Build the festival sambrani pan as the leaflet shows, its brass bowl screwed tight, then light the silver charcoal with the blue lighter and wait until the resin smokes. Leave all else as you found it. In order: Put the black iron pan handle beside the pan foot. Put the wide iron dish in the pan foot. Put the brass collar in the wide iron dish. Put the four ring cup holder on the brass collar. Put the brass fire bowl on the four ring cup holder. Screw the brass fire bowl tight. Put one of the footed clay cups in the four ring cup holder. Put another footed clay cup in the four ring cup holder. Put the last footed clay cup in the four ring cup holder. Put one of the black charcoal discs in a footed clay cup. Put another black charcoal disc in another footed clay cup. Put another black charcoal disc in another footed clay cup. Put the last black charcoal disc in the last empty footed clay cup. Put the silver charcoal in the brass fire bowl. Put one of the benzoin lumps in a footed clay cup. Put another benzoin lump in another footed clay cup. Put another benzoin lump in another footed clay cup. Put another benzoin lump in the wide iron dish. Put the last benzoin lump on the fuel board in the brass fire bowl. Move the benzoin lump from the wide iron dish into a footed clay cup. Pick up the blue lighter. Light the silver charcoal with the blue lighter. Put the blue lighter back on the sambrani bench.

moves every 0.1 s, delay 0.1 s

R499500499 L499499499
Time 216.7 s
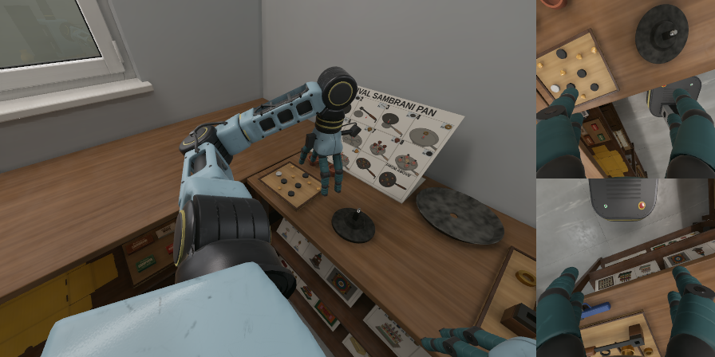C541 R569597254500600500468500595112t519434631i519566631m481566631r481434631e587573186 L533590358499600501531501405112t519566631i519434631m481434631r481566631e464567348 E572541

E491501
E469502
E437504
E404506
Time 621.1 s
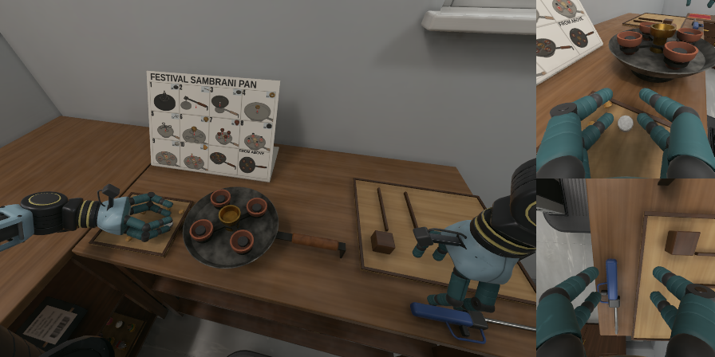C545 R575597286500600501517499599065t519459632i519541631m481541631r481459631e625561231 L434613328587542526528501404031t519524631i519477631m481476631r481523631e373554247 E512545

L500504499
L501503499
hold
hold
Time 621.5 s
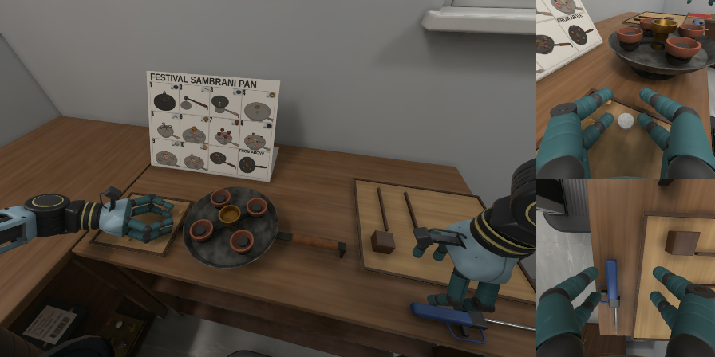C545 R575597286500600501517499599065t519459632i519541631m481541631r481459631e625561231 L434614328587542526528501404031t519524631i519477631m481476631r481523631e374554248 E512545

hold
hold
hold
hold
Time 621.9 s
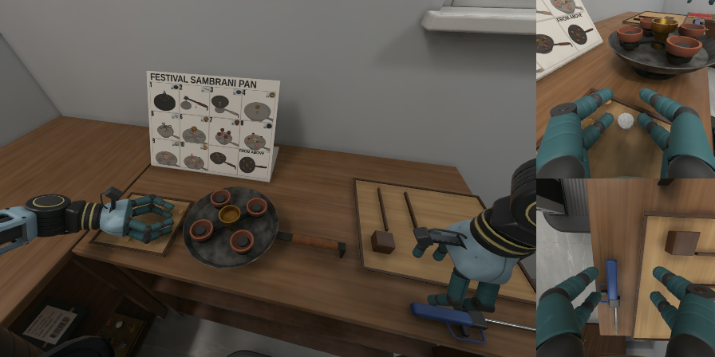C545 R575597286500600501517499599065t519459632i519541631m481541631r481459631e625561231 L434614328587542526528501404031t519524631i519477631m481476631r481523631e374554248 E512545

L500500499
hold
L500501499
hold
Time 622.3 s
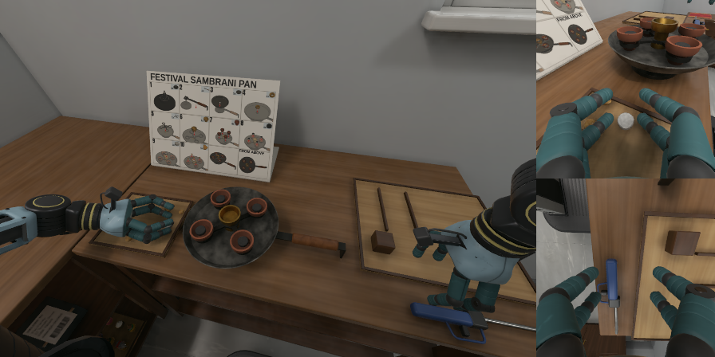C545 R575597286500600501517499599065t519459632i519541631m481541631r481459631e625561231 L434614328587542526528501404031t519524631i519477631m481476631r481523631e374555248 E512545

hold
hold
L500501499
hold
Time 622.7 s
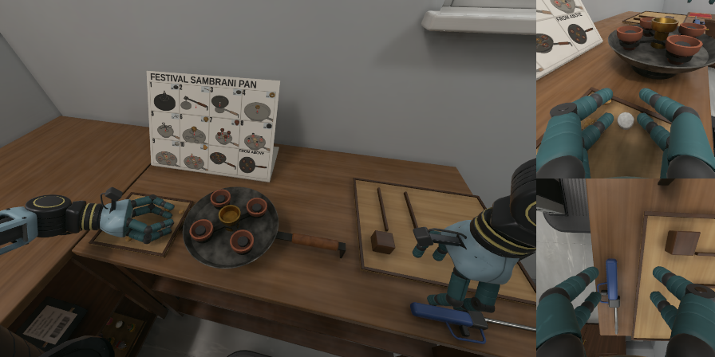C545 R575597286500600501517499599065t519459632i519541631m481541631r481459631e625561231 L434615328587542526528501404031t519524631i519477631m481476631r481523631e373555248 E512545

hold
hold
Lt500495500i500504500m500504500r500496500
hold
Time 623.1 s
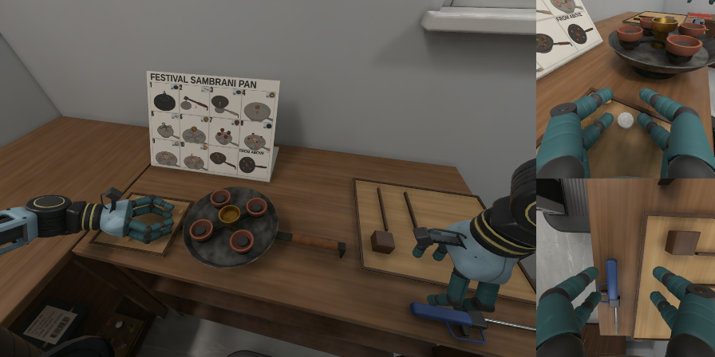C545 R575597286500600501517499599065t519459632i519541631m481541631r481459631e625561231 L434615328587542526528501404031t519524631i519477631m481476631r481523631e373555249 E512545

L500500500t500495500m500505500
Lt500495500i500504500m500505500r500495500
Lt500495500i500504500m500505500r500495500
Lt500495500i500504500m500505500r500499500
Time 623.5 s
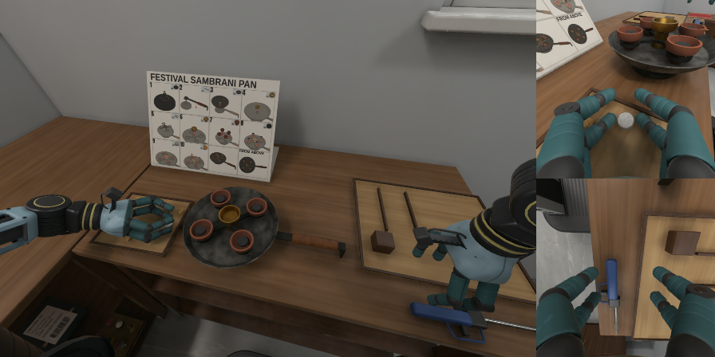C545 R575597286500600501517499599065t519459632i519541631m481541631r481459631e625561231 L434615328587542526528501404020t519517631i519481631m481480631r481521631e373555249 E512545

Lt500495500i500504501m500505500r500501500
Lt500495500i500504501m500505500
Lt500495500i500504500m500505500
Lt500495500i500506500m500501500
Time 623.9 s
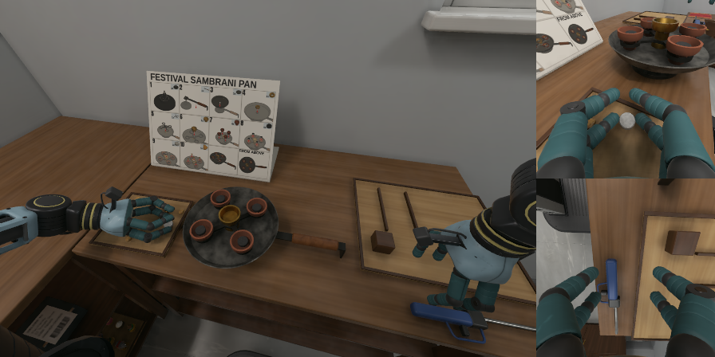C545 R575597286500600501517499599065t519459632i519541631m481541631r481459631e625561231 L434615329587542526528501404009t519511631i519486631m481484631r481521631e373555249 E512545

Lt500495500i500506500
Lt500495500i500505500
Li500506500
Lt500499499i500503498m500505498r500496499
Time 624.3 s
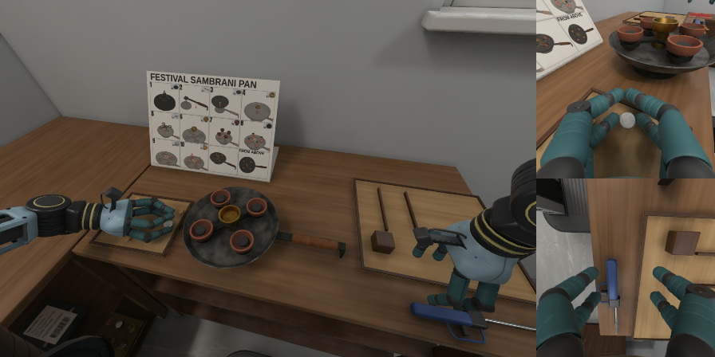C545 R575597286500600501517499599065t519459632i519541631m481541631r481459631e625561231 L434615328587542526528501404000t519505631i519491632m481484632r481521631e373555249 E512545

Lt500498498i500505497m500507497r500494498
Lt500496498i500506497m500508497r500493498
Lm500507498
L500500499
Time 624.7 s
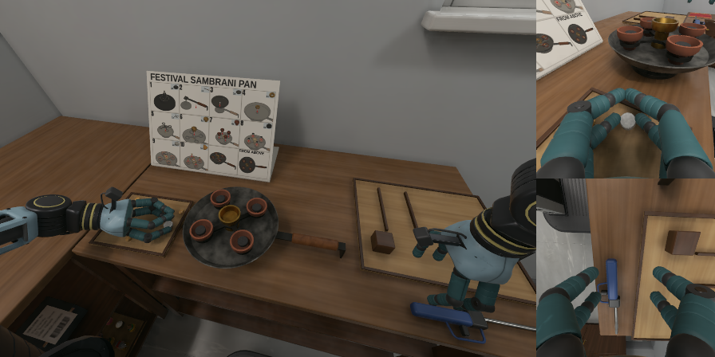C545 R575597286500600501517499599065t519459632i519541631m481541631r481459631e625561231 L434615328587542526528501404000t519505631i519493631m481486631r481521631e373555249 E512545

Lt500497499i500505498
hold
hold
hold
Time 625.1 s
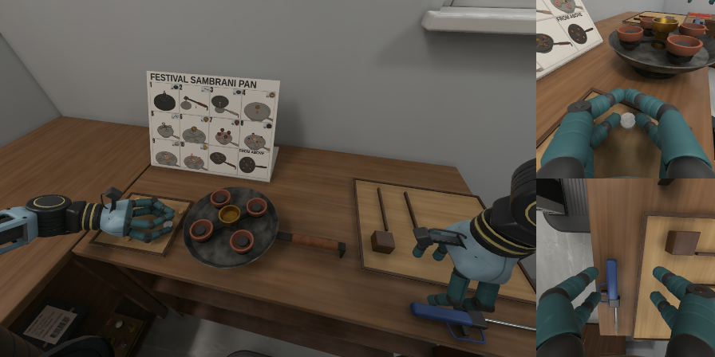C545 R575597286500600501517499599065t519459632i519541631m481541631r481459631e625561231 L434615328587542526528501404000t519505631i519492631m481486631r481520631e373555249 E512545

hold
hold
hold
hold
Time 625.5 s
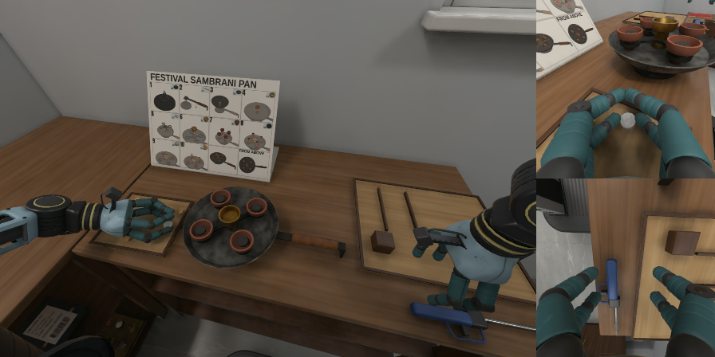C545 R575597286500600501517499599065t519459632i519541631m481541631r481459631e625561231 L434615328587542526528501404000t519505631i519492631m481486631r481520631e373555249 E512545

L500499499r500494499
L500498499m500506499
L500497499t500498499i500504499m500505499
L500495499
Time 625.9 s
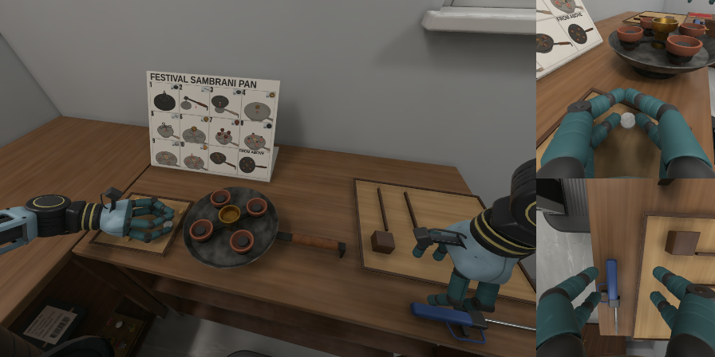C545 R575597286500600501517499599065t519459632i519541631m481541631r481459631e625561231 L434614328587542526528501404000t519505631i519492631m481486631r481520631e373554248 E512545

L501494499
L501495499r500495498
Lr500495498
Lr500495499
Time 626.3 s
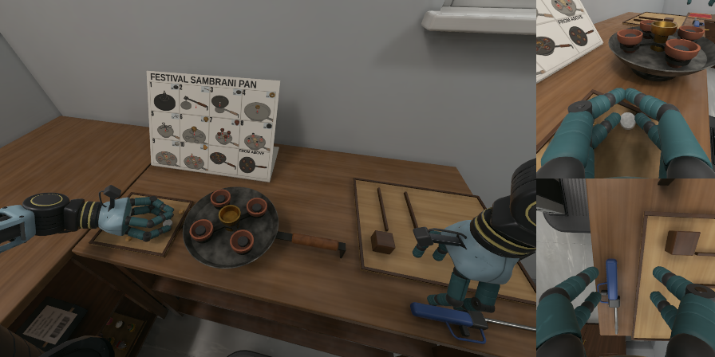C545 R575597286500600501517499599065t519459632i519541631m481541631r481459631e625561231 L434613328587542526528501404000t519505631i519492631m481486632r481520631e374554248 E512545

L500499499
hold
hold
hold
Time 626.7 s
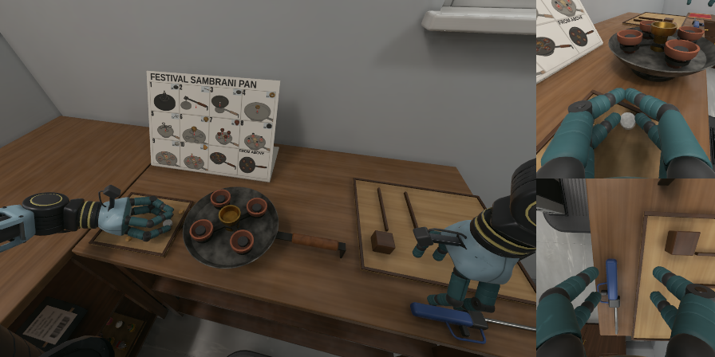C545 R575597286500600501517499599065t519459632i519541631m481541631r481459631e625561231 L434613328587542526528501404000t519505631i519492631m481486632r481520631e374554248 E512545

hold
hold
hold
hold
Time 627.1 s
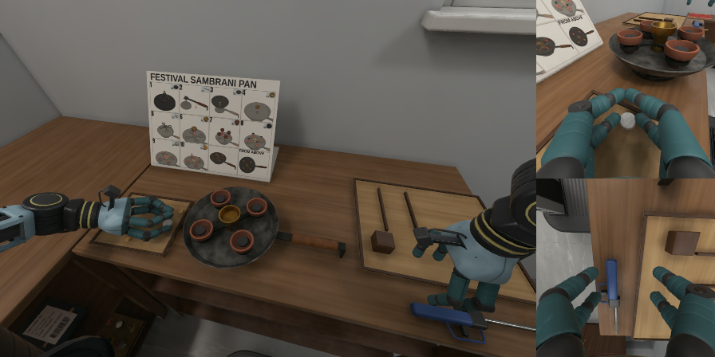C545 R575597286500600501517499599065t519459632i519541631m481541631r481459631e625561231 L434613328587542526528501404000t519505631i519492631m481486632r481520631e374554248 E512545

hold
hold
hold
hold
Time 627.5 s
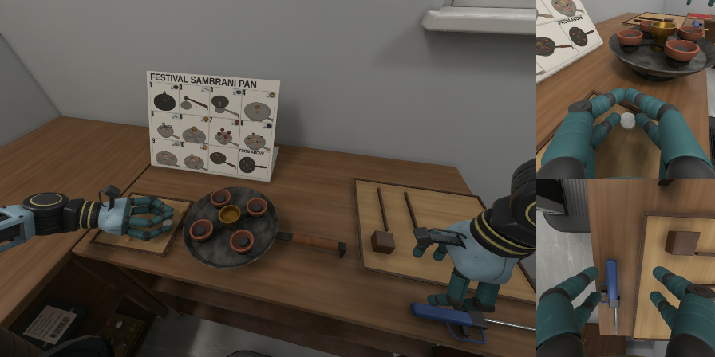C545 R575597286500600501517499599065t519459632i519541631m481541631r481459631e625561231 L434613328587542526528501404000t519505631i519492631m481486632r481520631e374554248 E512545

hold
hold
hold
hold
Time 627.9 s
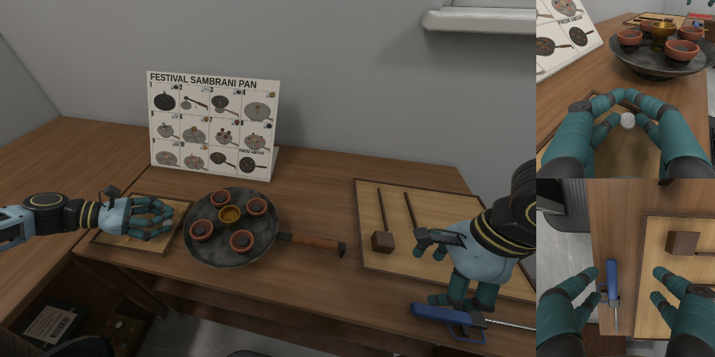C545 R575597286500600501517499599065t519459632i519541631m481541631r481459631e625561231 L434613328587542526528501404000t519505631i519492631m481486632r481520631e374554248 E512545

hold
hold
hold
hold
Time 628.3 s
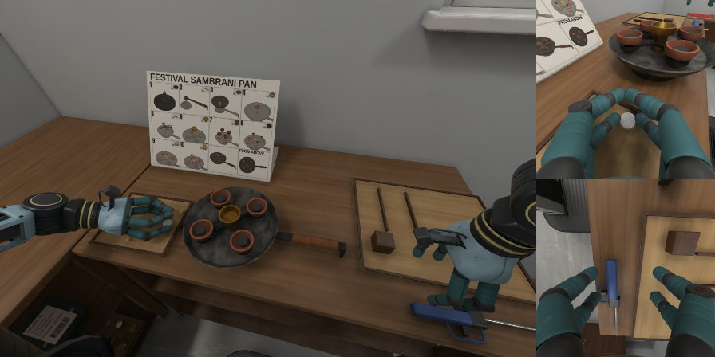C545 R575597286500600501517499599065t519459632i519541631m481541631r481459631e625561231 L434613328587542526528501404000t519505631i519492631m481486632r481520631e374554248 E512545

hold
hold
hold
hold
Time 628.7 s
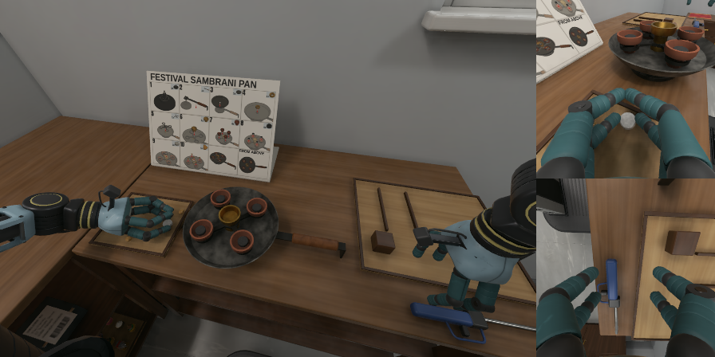C545 R575597286500600501517499599065t519459632i519541631m481541631r481459631e625561231 L434613328587542526528501404000t519505631i519492631m481486632r481520631e374554248 E512545

L501496499
L502491499
L504485498500501500500
L505479498500502500500
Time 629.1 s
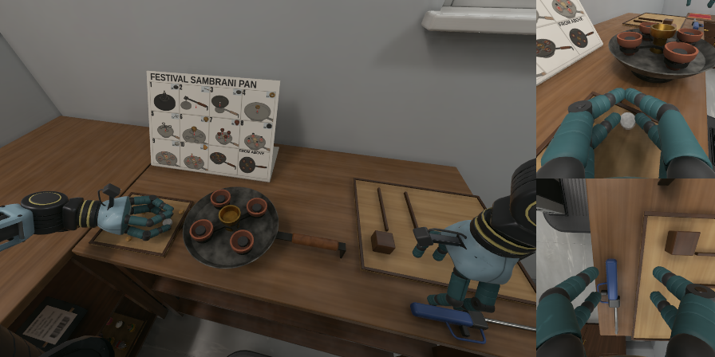C545 R575597286500600501517499599065t519459632i519541631m481541631r481459631e625561231 L435611328587542526528501404000t519505631i519492631m481486632r481520631e374554247 E512545

L507472498
L510466498500502500500
L512463498500503500500
L516463498500504500500
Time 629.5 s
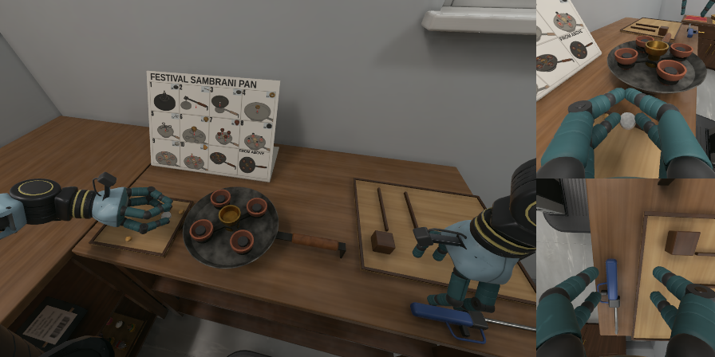C545 R575597286500600501517499599065t519459632i519541631m481541631r481459631e625561231 L437602328587543524526501403000t519505631i519492631m481486632r481520631e374553245 E512545

L522466497500506500500
L528471495501507499500
L534476494500509499500
L537481494500509499500
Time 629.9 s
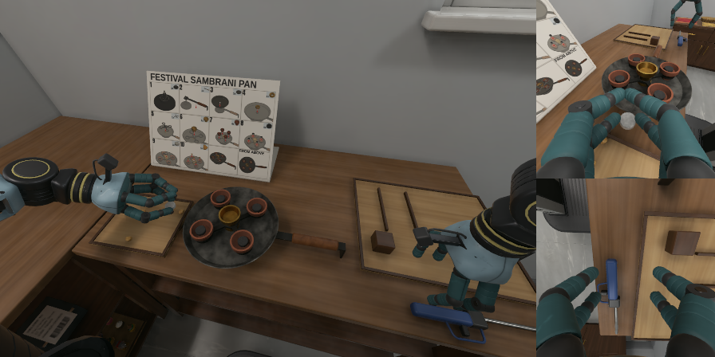C545 R575597286500600501517499599065t519459632i519541631m481541631r481459631e625561231 L444592327588543518520501402000t519505631i519492631m481486632r481520631e374552245 E512545

L539487494500509500500
L541491494500509500500
L542495493500509499500
L542498493501508499500
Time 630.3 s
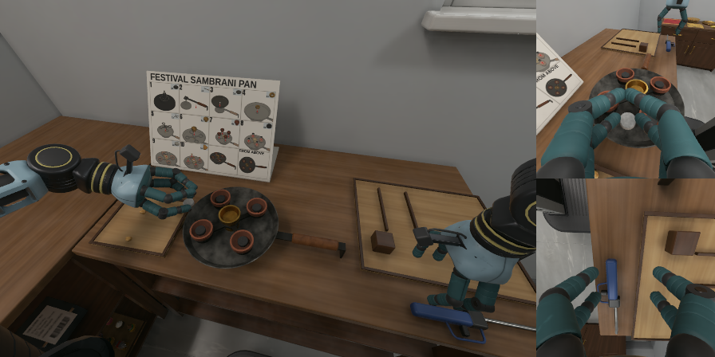C545 R575597286500600501517499599065t519459632i519541631m481541631r481459631e625561231 L459587325590543508508501400000t519505631i519492631m481486632r481520631e374553254 E512545

L541500493501507499500
L539501493500506500500
L535502494500506500500
L530503495500505500500
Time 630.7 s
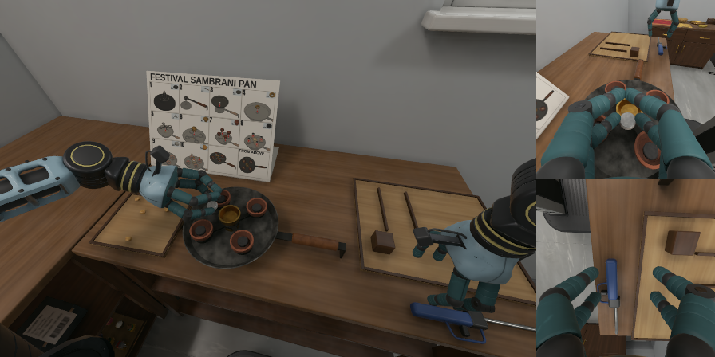C545 R575597286500600501517499599065t519459632i519541631m481541631r481459631e625561231 L471588323590543501501501400000t519505631i519492631m481486632r481520631e375554261 E512545

L521507496
L512510497
L505511498
L502509499
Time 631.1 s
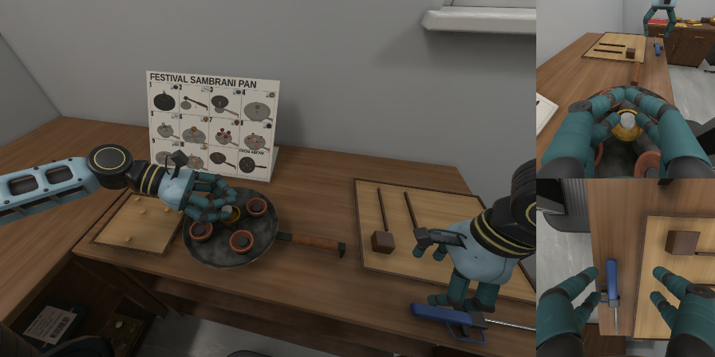C545 R575597286500600501517499599065t519459632i519541631m481541631r481459631e625561231 L477590322590543498497501400000t519505631i519492631m481486632r481520631e376555267 E512545

hold
hold
hold
hold
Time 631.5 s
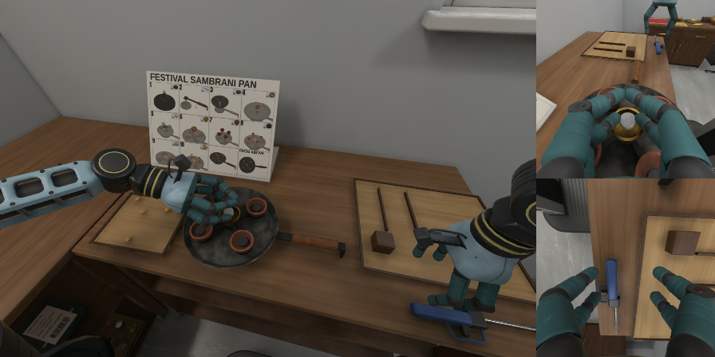C545 R575597286500600501517499599065t519459632i519541631m481541631r481459631e625561231 L478592322590543498497501400000t519505631i519492631m481486632r481520631e377556268 E512545

Li500503498m500505498
Lt500503500i500499499m500501499r500497499
Lt500512501i500490500m500495500r500501500
Lt500517500i500485500m500491499r500503499
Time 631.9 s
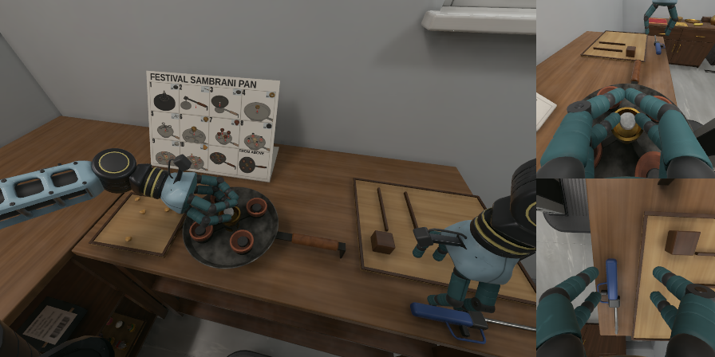C545 R575597286500600501517499599065t519459632i519541631m481541631r481459631e625561231 L478592322590543498497501400000t519507631i519492631m481485631r481520631e377556268 E512545

Lt500515500i500486500m500491499
Lm500494500r500503500
Lt500503500
hold
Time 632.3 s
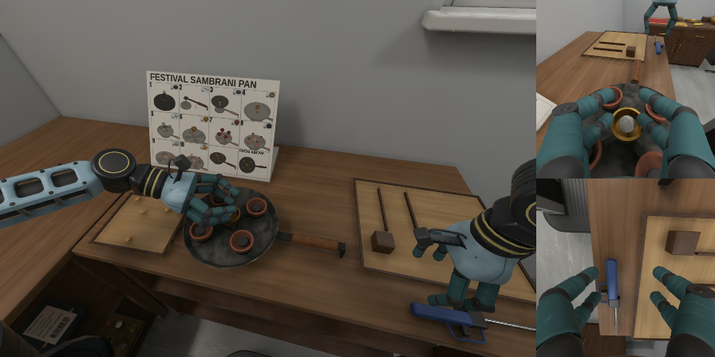C545 R575597286500600501517499599065t519459632i519541631m481541631r481459631e625561231 L478592322590543498497501400030t519524631i519477631m481476631r481523631e377556268 E512545

hold
hold
L500499499
L499492499
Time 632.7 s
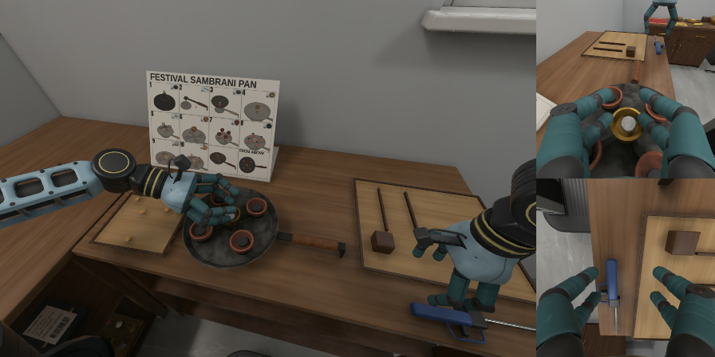C545 R575597286500600501517499599065t519459632i519541631m481541631r481459631e625561231 L478592322590543498497501400031t519524631i519476631m481476631r481524631e377556268 E512545

L496486501500501500500
L483484506500502500500
L469488512500503501500
L456492517500505501500
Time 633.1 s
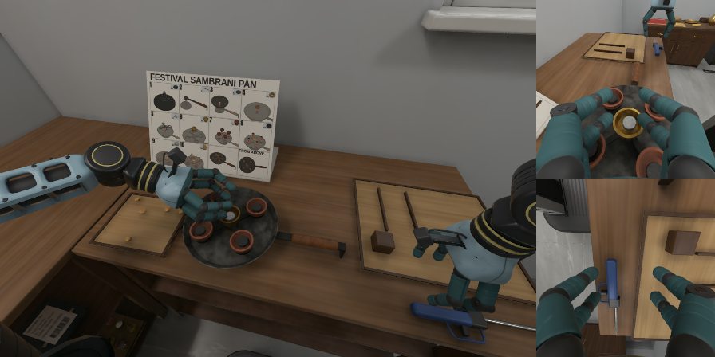C545 R575597286500600501517499599065t519459632i519541631m481541631r481459631e625561231 L473588324590543497496501400031t519524631i519476631m481476631r481524631e376555266 E512545

L449497520501506501500
L448504520500506501500
L448512520500506501500
L449519520500506502500
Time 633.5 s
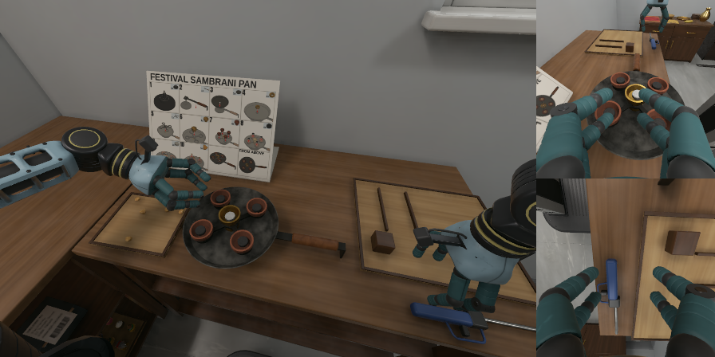C545 R575597286500600501517499599065t519459632i519541631m481541631r481459631e625561231 L459588329590544492490501400031t519524631i519476631m481476631r481524631e376555266 E512545

L452525519501506502500
L460532515500505502500
L471538511
L482539506
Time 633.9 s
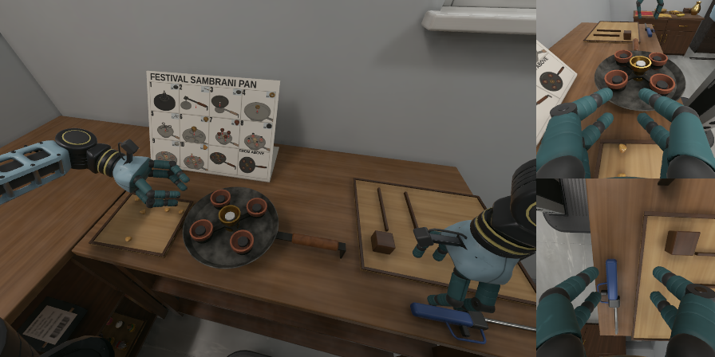C545 R575597286500600501517499599065t519459632i519541631m481541631r481459631e625561231 L443598336588545486484501401031t519524631i519476631m481476631r481524631e378557271 E512545

L490535503
L495527501
L497519500
L498511500
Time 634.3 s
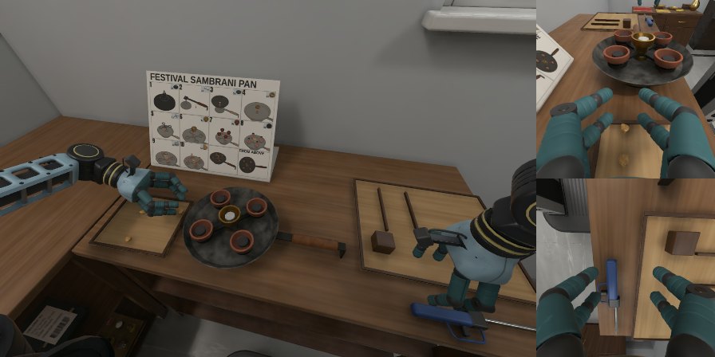C545 R575597286500600501517499599065t519459632i519541631m481541631r481459631e625561231 L440607337588545485483501401031t519524631i519476631m481476631r481524631e379559273 E512545

hold
hold
hold
hold
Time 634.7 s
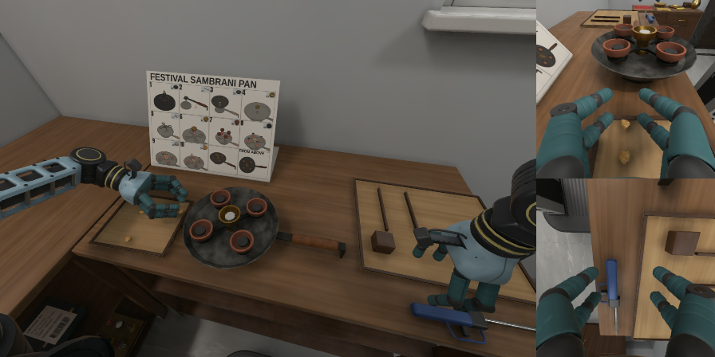C545 R575597286500600501517499599065t519459632i519541631m481541631r481459631e625561231 L440609337588546485483501401031t519524631i519476631m481476631r481524631e379559274 E512545

L501501499t500499500i500502500m500503500r500498500
L501503499t500498499i500503499m500504499r500496499
L502507499t500499500i500501500m500502500r500498500
L502509499t500498499i500503499m500503499r500497499
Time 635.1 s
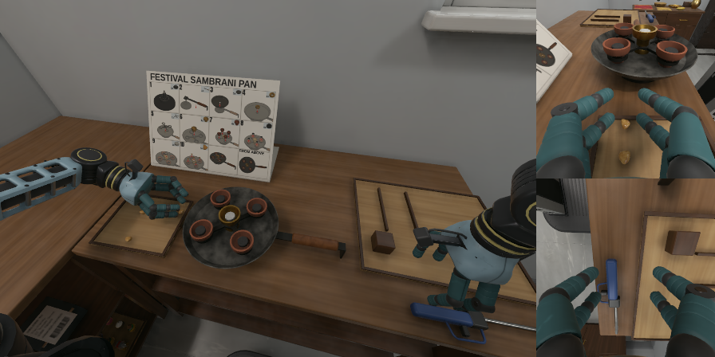C545 R575597286500600501517499599065t519459632i519541631m481541631r481459631e625561231 L440611337588546486483501401028t519522631i519478630m481478631r481521631e380560274 E512545

L502510500t500497500i500503500m500503500r500498500
L502509500t500499500i500502500m500503499r500497499
Lt500499500m500503499
L501504499i500501500m500502500r500499500
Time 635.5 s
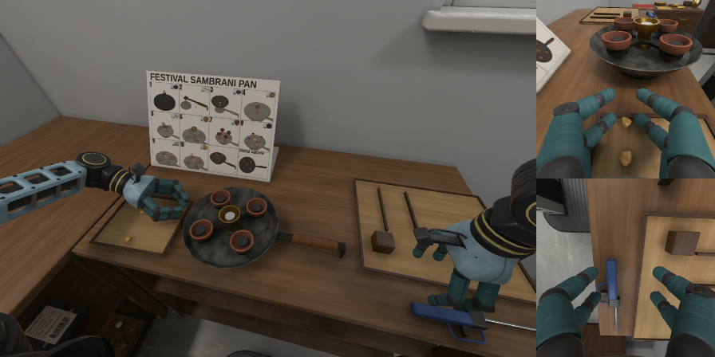C545 R575597286500600501517499599065t519459632i519541631m481541631r481459631e625561231 L441614337588546485483501401024t519520631i519480630m481481630r481519630e380561275 E512545

Lt500499500i500502500m500502500r500498500
Li500501500m500500501r500500501
Lt500499500i500502500m500501500r500499500
Lt500499500m500501500r500499500
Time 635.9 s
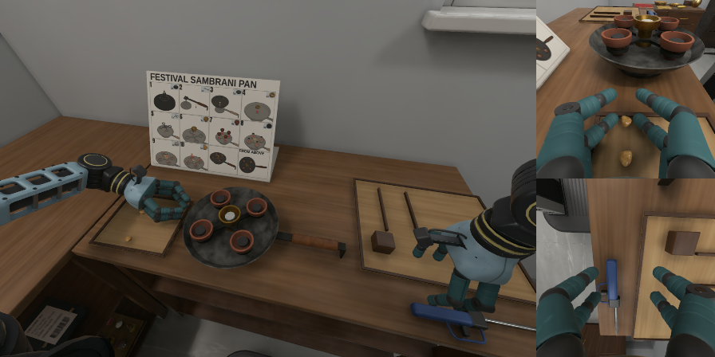C545 R575597286500600501517499599065t519459632i519541631m481541631r481459631e625561231 L441614337588546486483501401022t519520631i519481630m481483630r481518630e380561275 E512545

Lt500499500m500502500r500498500
Lt500500501i500499501m500498501r500501501
Lr500502501
Lm500497501
